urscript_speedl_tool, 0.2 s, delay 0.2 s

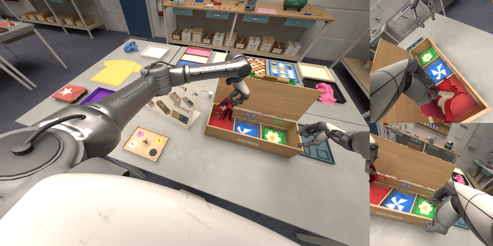R 515 486 260, -22 97 13, 50 0 87, 49, tips 13 18 134, 25 83 135, 7 84 135, -11 84 131. L 266 505 487, -22 97 7, -92 -23 31, 0, tips 16 -36 134, 23 -51 134, 7 -51 135, -11 -51 132. Base. Head 20 54. Camera 743, 0 82 58, 100 0 0

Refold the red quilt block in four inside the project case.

speedl(in_tool([0.000, 0.000, 0.000, 0.00, 0.00, 0.00]), a=5) # right
rq_move(135) # right
set_thumb([0.000, 0.000, 0.000]) # right
set_index([0.000, 0.000, 0.000]) # right
set_middle([0.000, 0.000, 0.000]) # right
set_ring([0.000, 0.000, 0.000]) # right
speedl(in_tool([0.000, -0.027, 0.145, 0.04, -0.04, -0.01]), a=5) # left
rq_move(255) # left
set_thumb([0.000, 0.000, 0.000]) # left
set_index([0.000, 0.000, 0.000]) # left
set_middle([0.000, 0.000, 0.000]) # left
set_ring([0.000, 0.000, 0.000]) # left
set_base([0.000, 0.000, 0.00])
set_head([0.00, 0.00])
